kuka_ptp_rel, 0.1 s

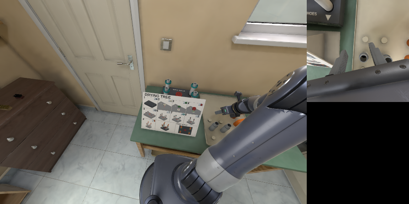R joints 38 31 97 32 42 -79, 470 -218 196, 40 14 -91, 33 -94 0, 52. Torso joints 508. Base. Head 10 51. Camera 16 165 769, 63 11 -77, 17 -99 0

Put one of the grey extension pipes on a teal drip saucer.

PTP_REL {A1 1.22, A2 1.19, A3 1.50, A4 2.67, A5 -1.55, A6 -4.39}
